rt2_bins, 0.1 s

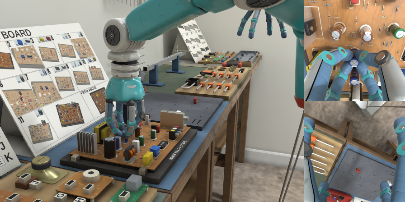R 286 49 210, 0 0 -100, 0 100 0, 126, tips 0 -73 123, 72 0 123, 0 72 123, -72 0 123. L 350 608 26, 3 1 -100, -43 -90 -2, 10, tips 0 12 123, 12 0 123, 0 -12 123, -12 0 123. Base. Camera -154 1114 296, 62 -74 -27, -77 -64 0

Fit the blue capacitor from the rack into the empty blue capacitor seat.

0 128 128 128 128 128 128 0 128 128 128 128 128 128 128 128 128 128 128 128 128 128 128 128 128 128 255 128 133 130 135 128 132 127 121 132 122 128 131 128 128 128
